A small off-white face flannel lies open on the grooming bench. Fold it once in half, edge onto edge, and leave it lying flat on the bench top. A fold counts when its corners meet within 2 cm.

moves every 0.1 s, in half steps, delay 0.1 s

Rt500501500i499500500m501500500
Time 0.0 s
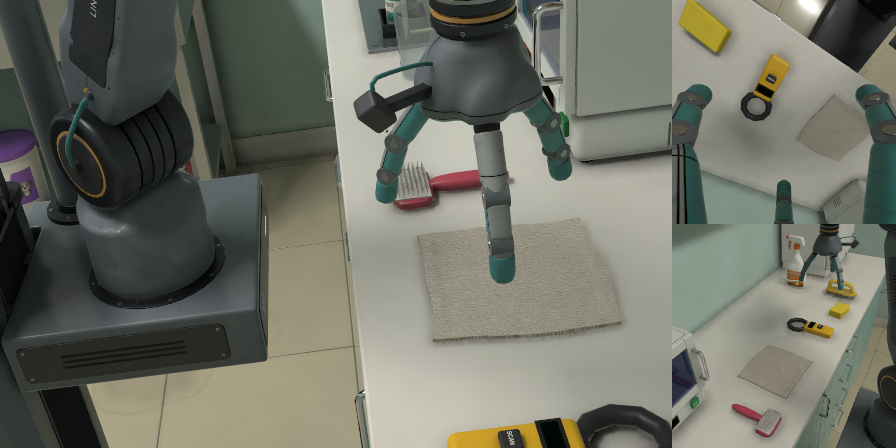C534 R515606409500600500495500600142t500418647i571541647m429541647e456533459

R505506517t500512500i490494500m510494500
R511518540500502500500
R521536567t500510499i491495499m509495499
R526550586500502500500t500507499i491495499m509495499
R529562596500502500500t500506500i490495500m510495500
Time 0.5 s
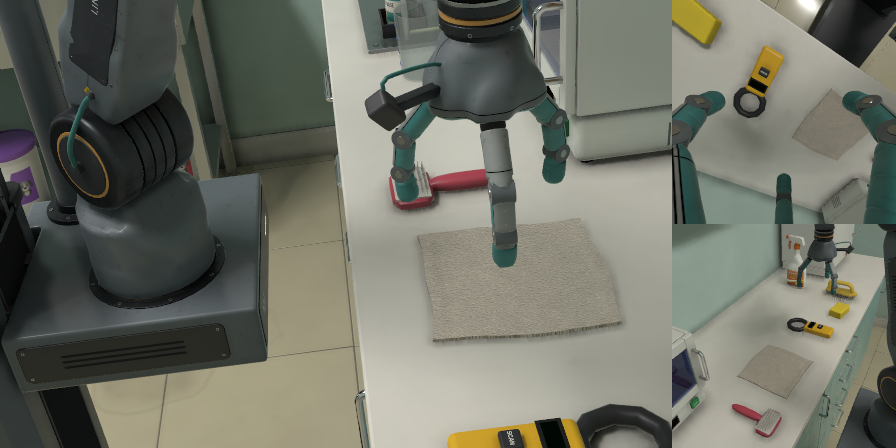C534 R518610417500600500496500600121t500431647i559534647m441534647e456532462

R529570597500504500500t500505500i490494500m510494500
R527578595t500506500i489494500m511494500
R526584588t500507500i490494500m510494500
R525590583t500508500i490494500m510494500
R523594576503502499500t500509500i490494500m510494500
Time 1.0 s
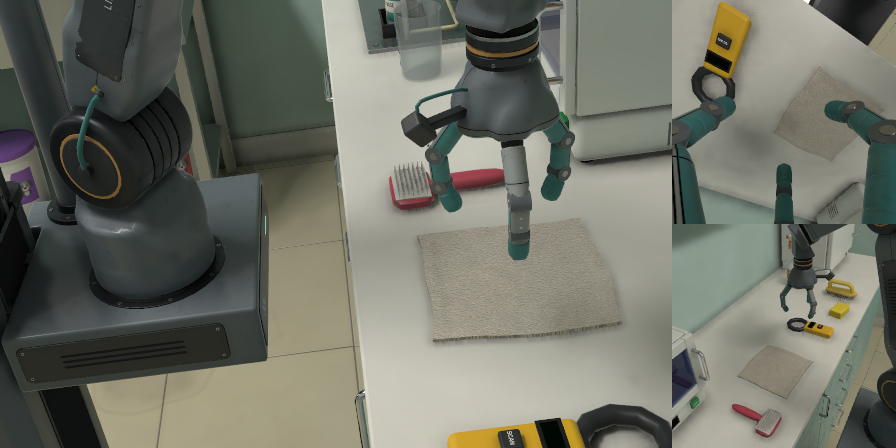C534 R524627437500600499498501600090t500442646i544525647m456525647e459532468

R521600571t500509500i490494500m510494500
R519602564t500509500i490494500m510494500
R516598555500502500500t500511500i496497500m504497500
R512586543t500512500i496498500m504498500
R507562528t500508500i499500500m501500500
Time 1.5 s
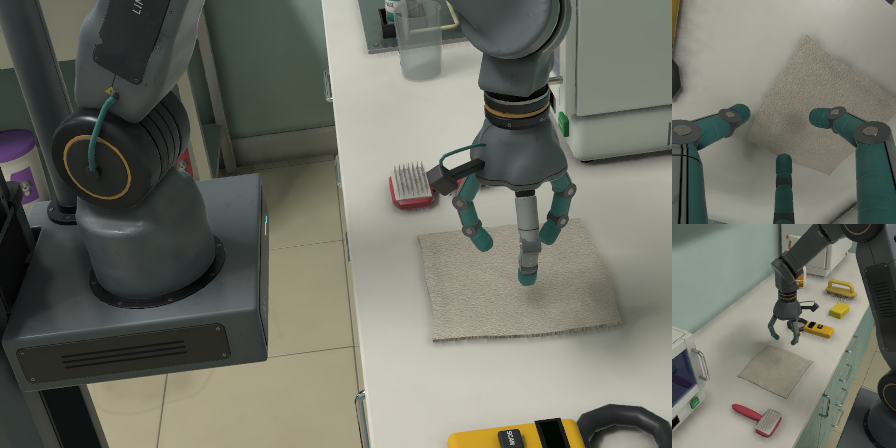C534 R529650452499600500499500600061t500457647i531518647m469518647e470536470

R503532514t500505499i489494497m511494497
Rt500504500i499499500m501499500
Rt500507499i492495498m508495498
R498498499t500502500i504502501m496502501
hold
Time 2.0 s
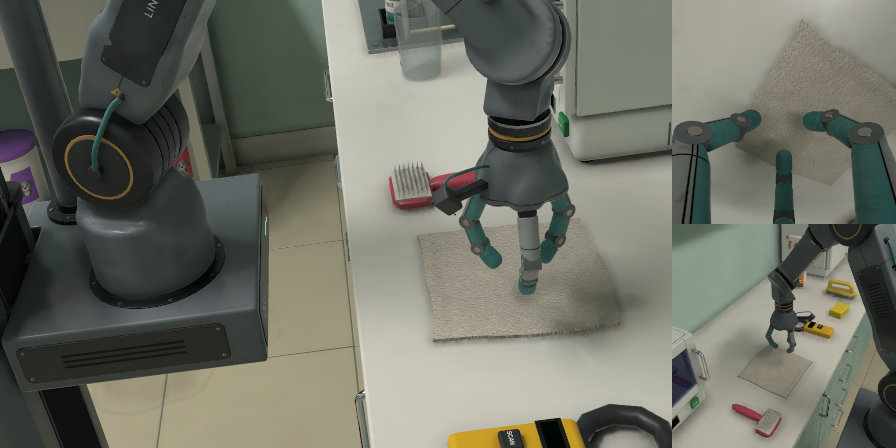C534 R530656455500600500499500600043t500467646i525514645m475514645e475539470

Rt500498501
hold
hold
R498496499
hold
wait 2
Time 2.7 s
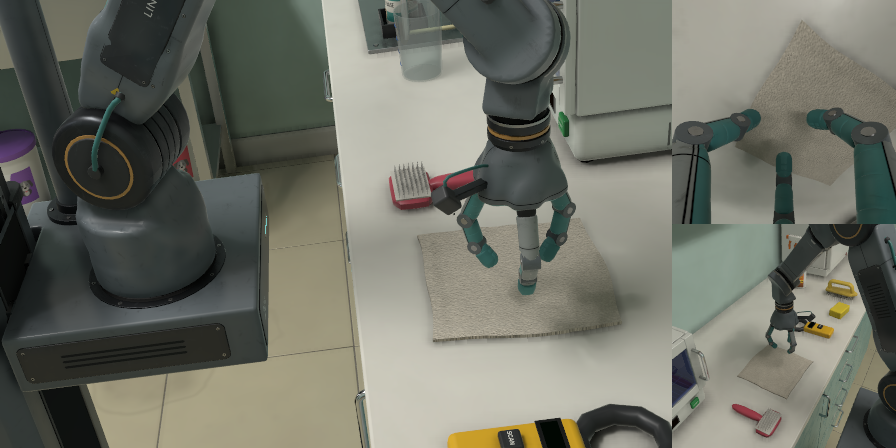C534 R530655455500600500499500600052t500466647i529517646m471517646e475539470

Rt500497500i492496501m508496501
Ri494496502m506496502
R500500500i494496502m506496502
Ri494496501m506496501
Ri493496501m507496501
Ri492495500m508495500
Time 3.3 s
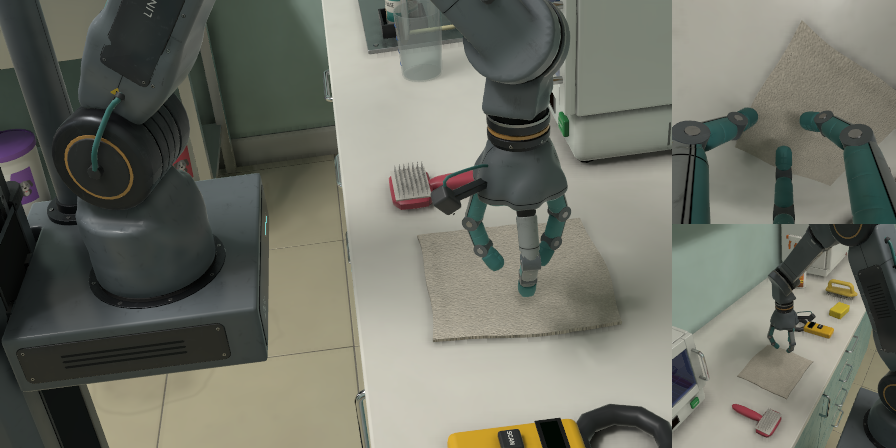C534 R530656455500600500499500600043t500463647i522512649m478512649e475539470

Ri491495499m509495499
Ri491495498m509495498
hold
hold
hold
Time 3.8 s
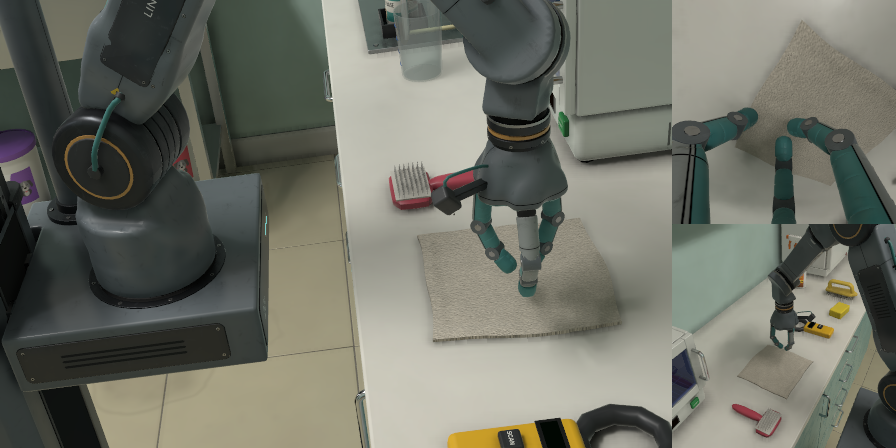C534 R530656455500600500499500600024t500463647i510506648m490506648e475539470

R499518502
R499538504
R499554504
R499556502
R499548502
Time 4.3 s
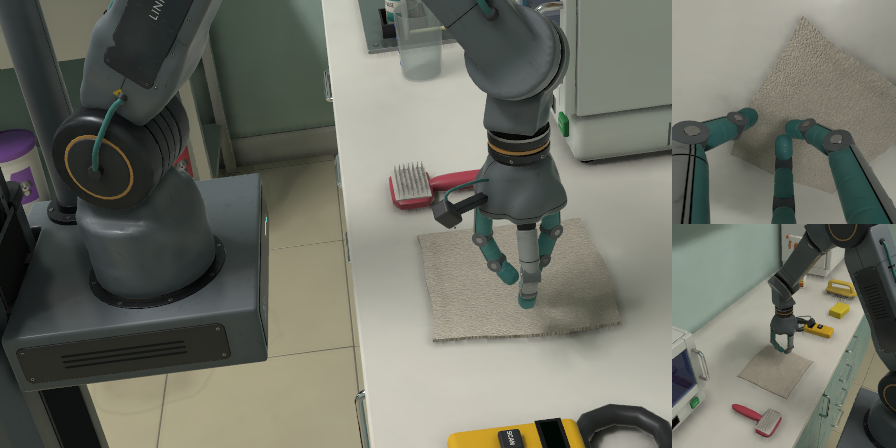C534 R530661455500600500499500600022t500463647i509505647m491505647e478541470

R500536500
R500520500
R498508499
hold
hold
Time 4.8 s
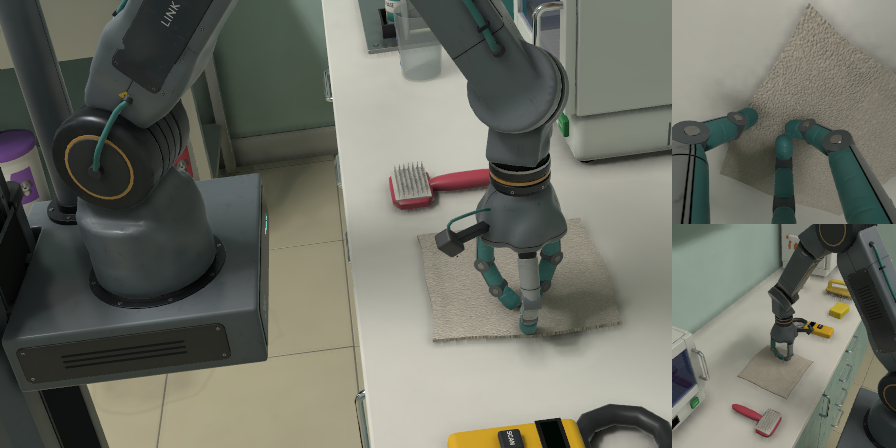C534 R530668455500600500499500600022t500463647i509505647m491505647e483544468

hold
Rt500511502
Rt500508504
Rt500509503
Rt500514499
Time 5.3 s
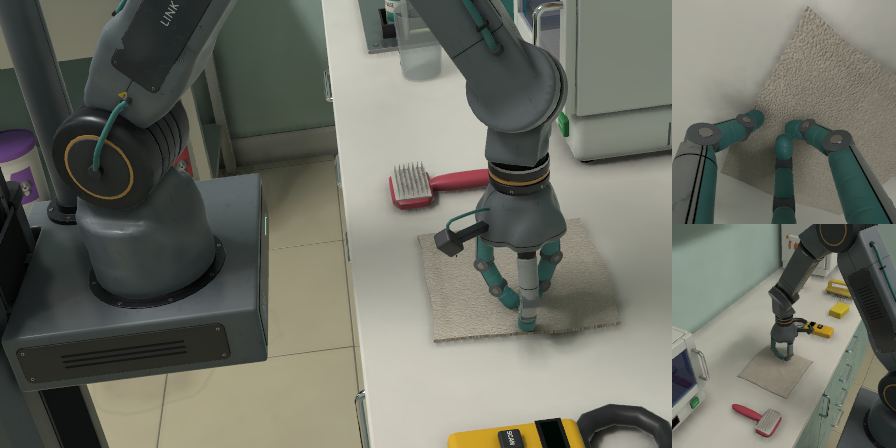C534 R530668455500600500499500600017t500469650i508505647m491505647e482544468

R499504502t500517497
Rt500517496
Rt500515496
hold
hold
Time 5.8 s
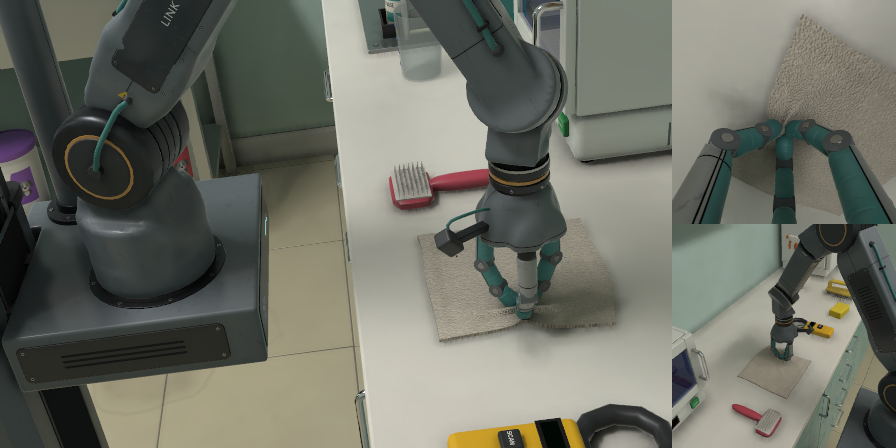C534 R530668455500600500499500600004t500489647i508506647m492506647e483544469

hold
R499484504t500501499i495496499m505496499
R499468508
R499448521i495496499m505495499
R499436532498500499500i494496499m506495499
R498438548494500500500i494496499m507496499
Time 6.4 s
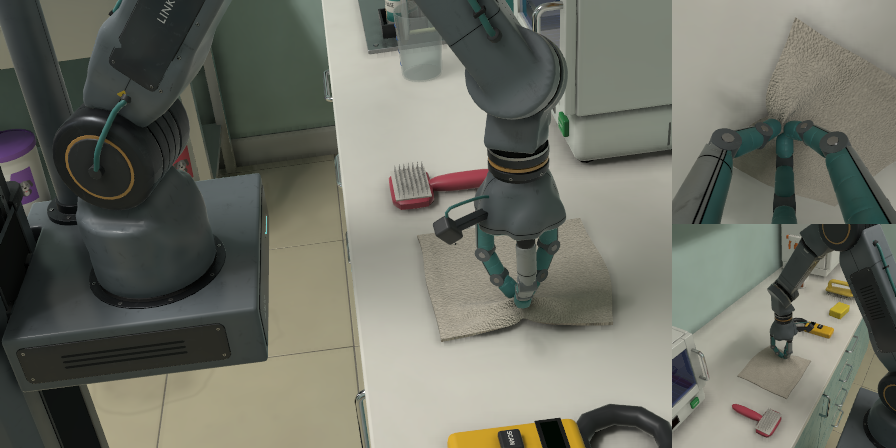C534 R530664457500600500499500600003t500488648i507504648m493505648e480542470

R498446559491500501500t500508497i492495495m509495495
R498464571489500500500t500519491i480488485m521488485
R500480577487500500500t500527484i470482473m530483473
R499498580487500500500t500528483i468480471m532481470
R499512578487500500500
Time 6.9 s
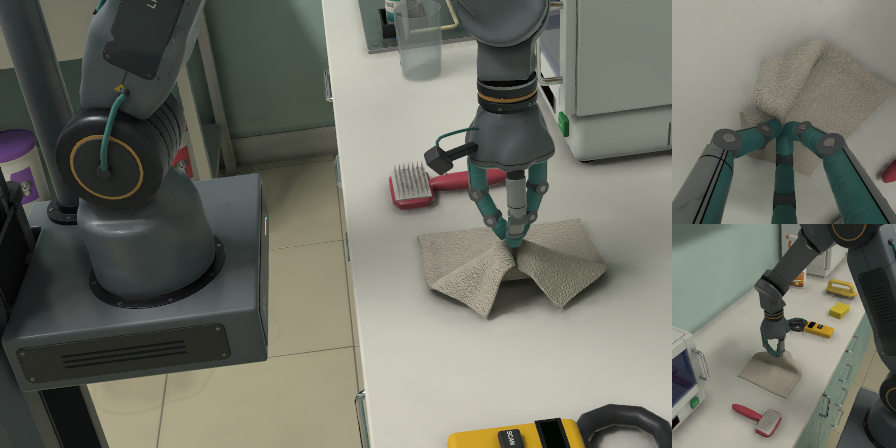C534 R529654470500600493499507600000t500489648i505504648m494504649e473537480

R500530572t500527483
R499544561496500501500
R499550544
R499548527498500499500
R498532512
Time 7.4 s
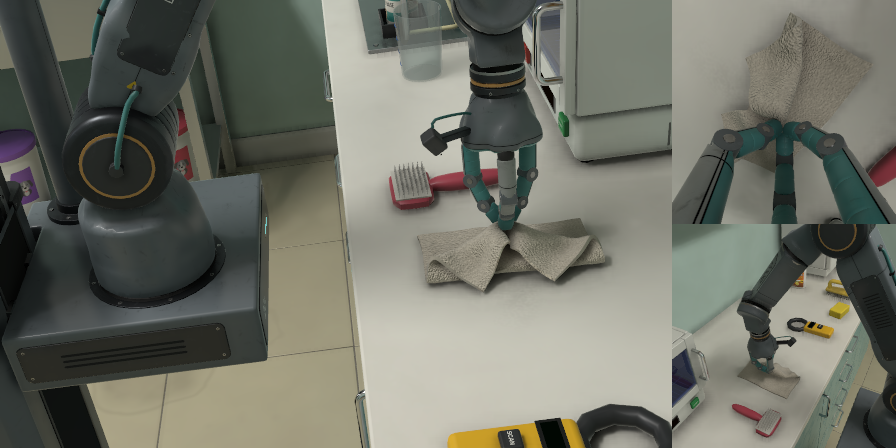C534 R529660485500599486500514599000t500489647i505504648m495504649e478539489

hold
hold
hold
Rt500511493i484489487m517490487
Rt500492498i507503500m493503500
Rt500490500
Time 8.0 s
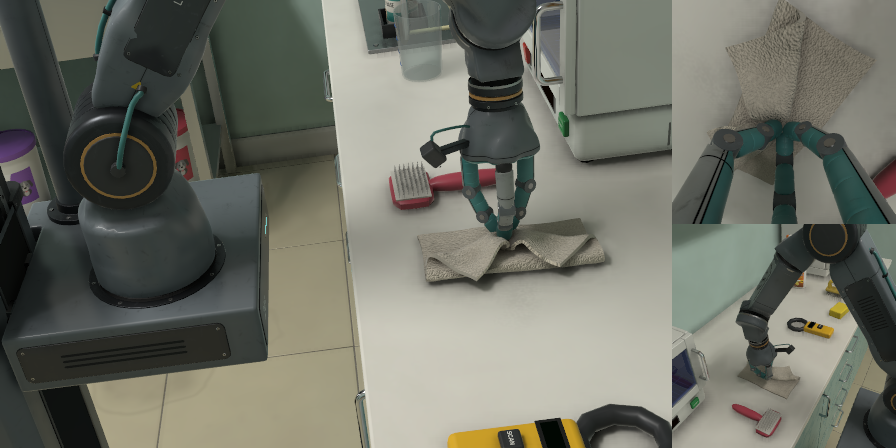C534 R529665486500599486499514599001t500488647i505504648m494504648e480541490

Rt500486501i507503500m493503500
Rt500483503i507503500m493504500
Rt500483502i507503500m494504500
Rt500483501i508504500m493504500
Rt500484500i509505501m492505501
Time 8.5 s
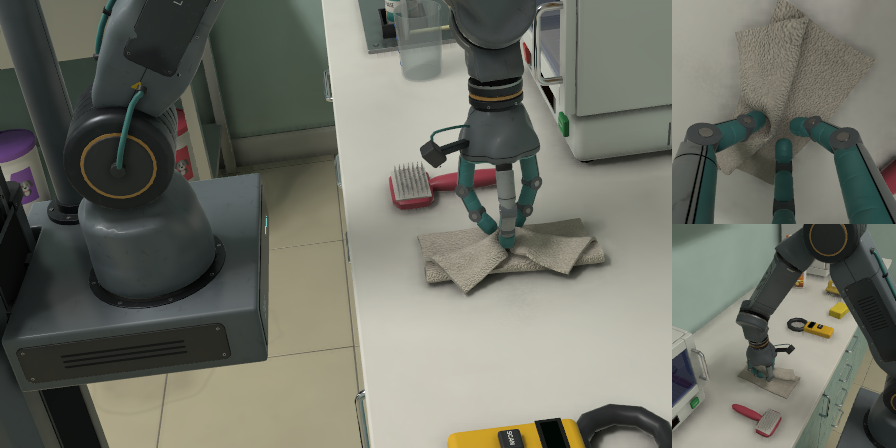C534 R529665486500599486499514599027t500468649i514508647m485508648e480541490

Rt500484499i510506501m491505501
Rt500485498i510506501m490506501
Ri510506501m490506500
Ri510506500m490506500
Ri510506500m490506500
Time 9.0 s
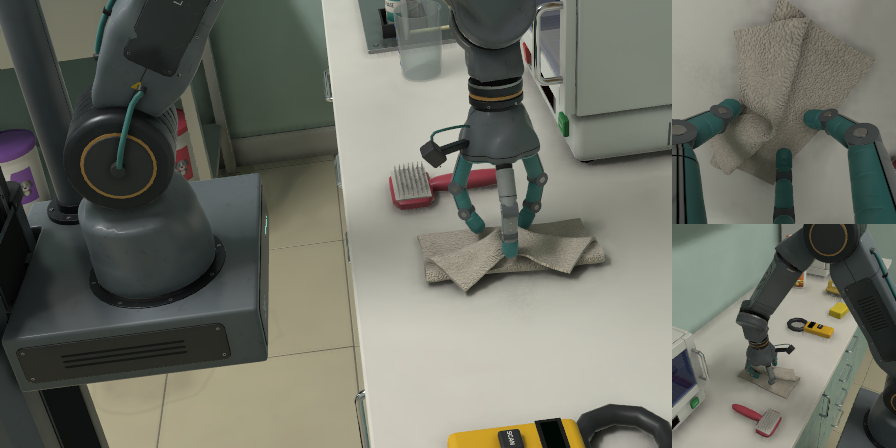C534 R529665486500599486499514599064t500444647i528516649m473516649e480541490

R500494500i510506500m489506500
R499472496i511506499m489506499
R499450485i510506499m490506499
R500444453i510506498m490506498
R499456419
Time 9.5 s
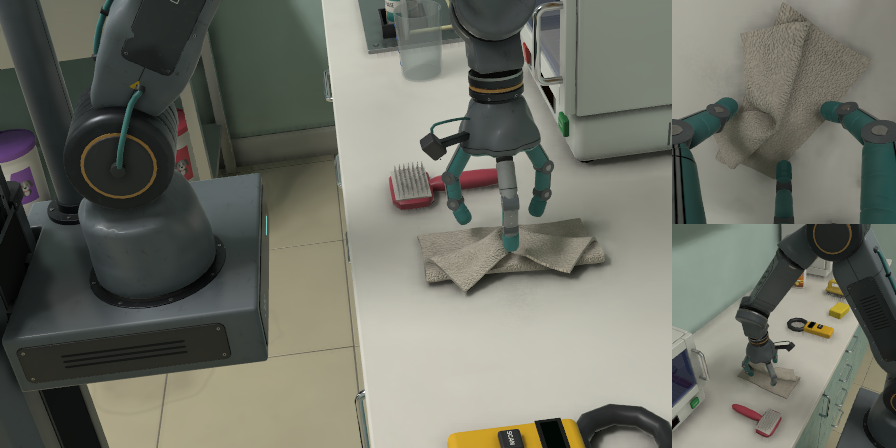C534 R529661486500599486499514599089t500443647i544525648m457525648e478539489

R500474394
R501490386
R501504386
R500518394
R499536425
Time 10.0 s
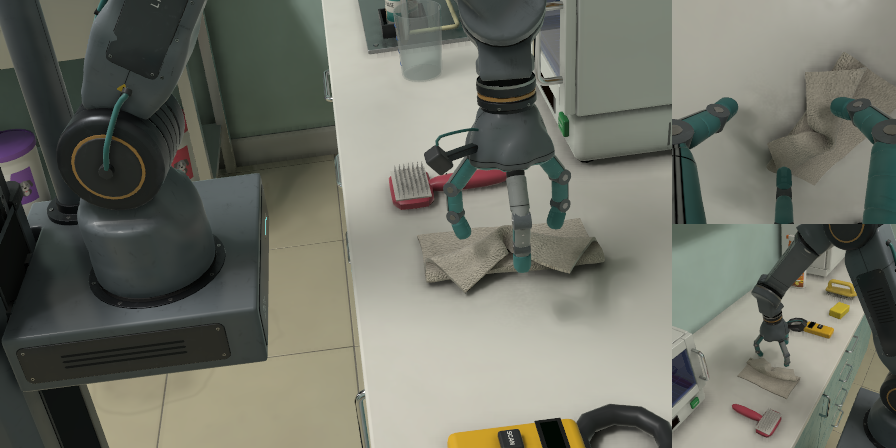C534 R530655464500599487499513599099t500443647i550529647m450529647e474537479

R498548465
R499538508
R499518538
R499504555
R500498559
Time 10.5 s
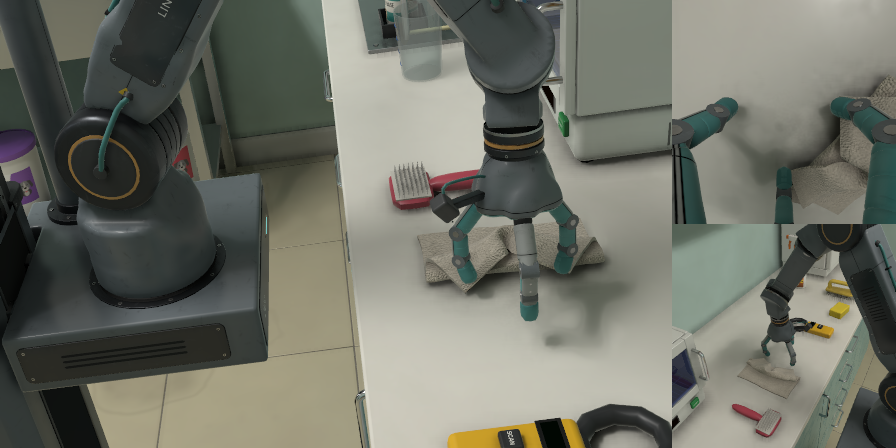C534 R530663458500599486500514599099t500442647i550529647m450529647e479541475

R498498559
R498498559
R498498559
R500498559
R500496559
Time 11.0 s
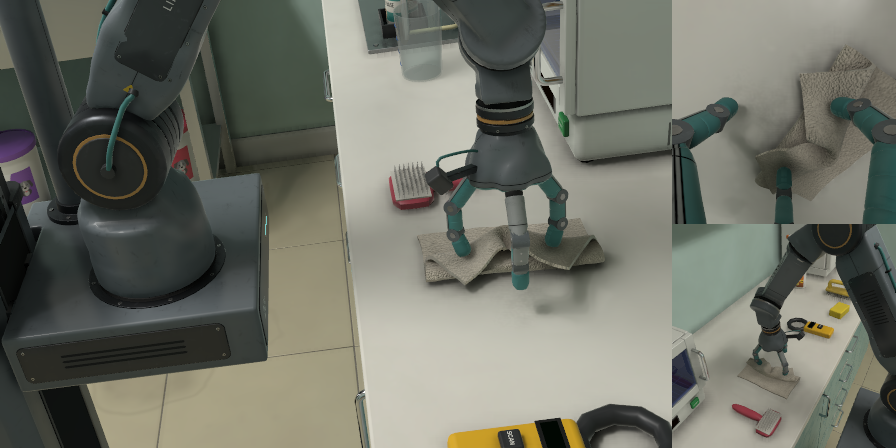C534 R529663471500599486499514599099t500442647i550529647m450529647e479540482

R499490557
R498476548502500501500
R499462538
R500450523506500500500
R500446513509500499500
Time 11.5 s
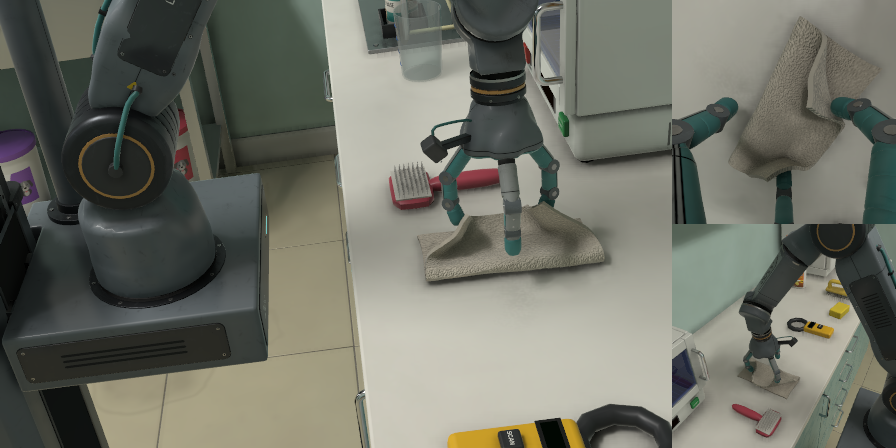C534 R529660483500599486500514599099t500442647i550529647m450529647e477539488

R499460504
hold
R500494500502500501500
hold
hold
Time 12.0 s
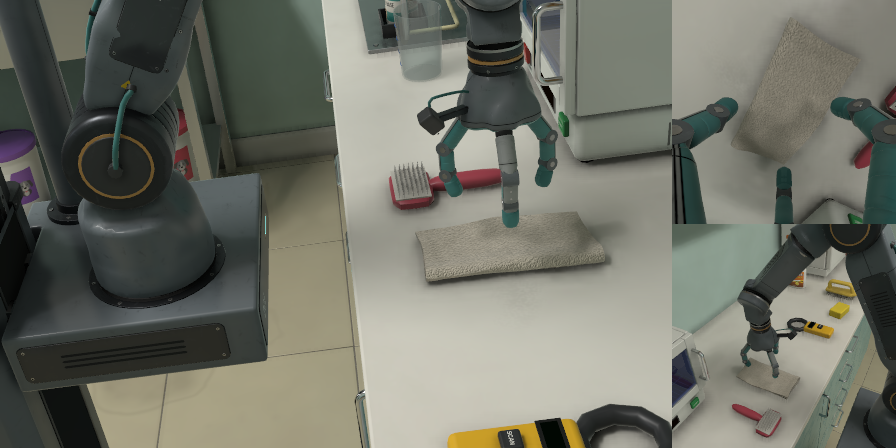C534 R529652485501599490499510599099t500442647i550529647m450529647e472536487

R498478493502500501500t500494500i504503500m495503500
R498454487504500501500t500482500i515509500m485509500
R499436478506500500500t500479500i520512500m480512500
R500430477506500500500t500483499
R499430472508500501500t500493499
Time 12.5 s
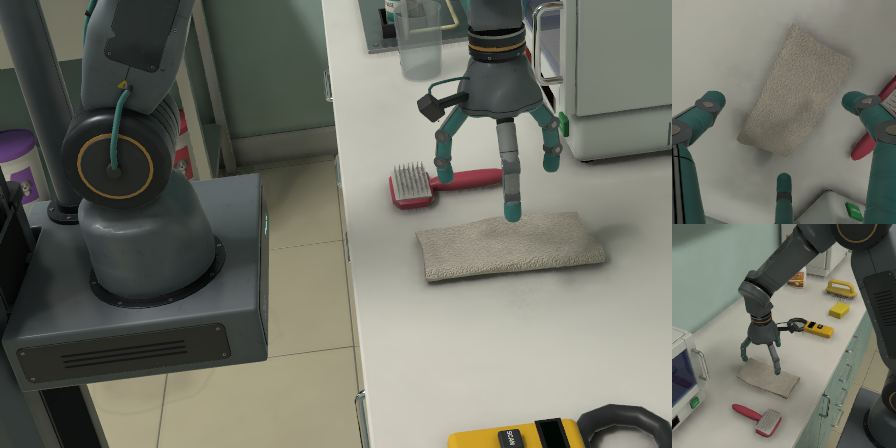C534 R529646483500600492500508600132t500426647i564537647m436537647e468534486

R500430470508500501500t500497500
R501436468509500499500t500499500
R499446472509500499500
R499466480506500500500
hold
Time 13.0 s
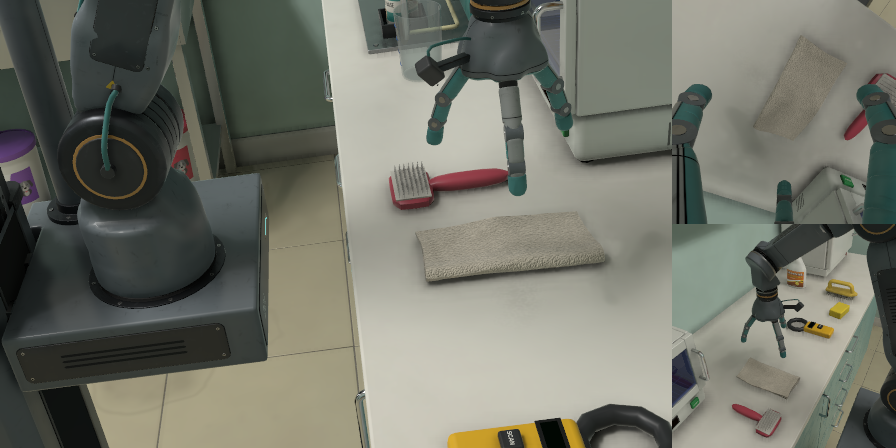C534 R529632477501600499499501600142t500418647i571541647m429541647e461531482

hold
hold
hold
hold
hold
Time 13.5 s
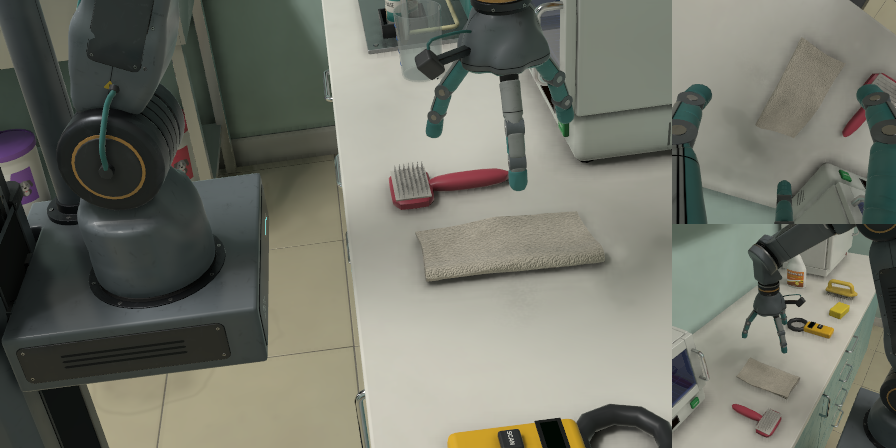C534 R529630476500600500500500600142t500418647i571541647m429541647e460531482

hold
hold
hold
hold
hold
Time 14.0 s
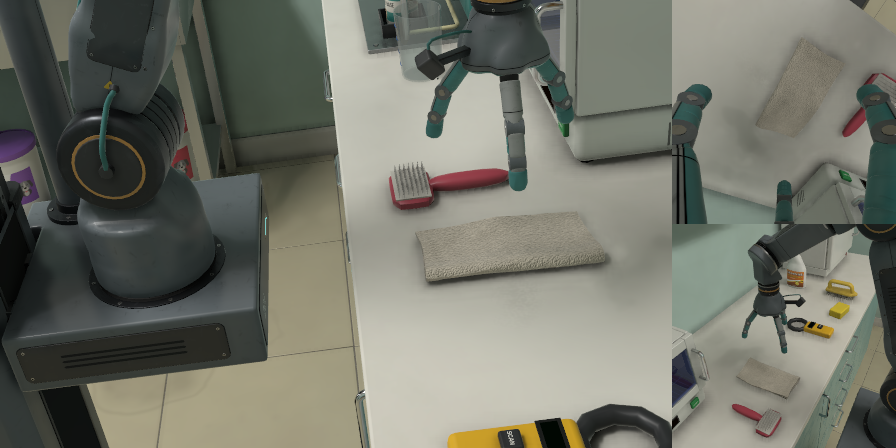C534 R529630476500600500500500600142t500418647i571541647m429541647e460531482

done
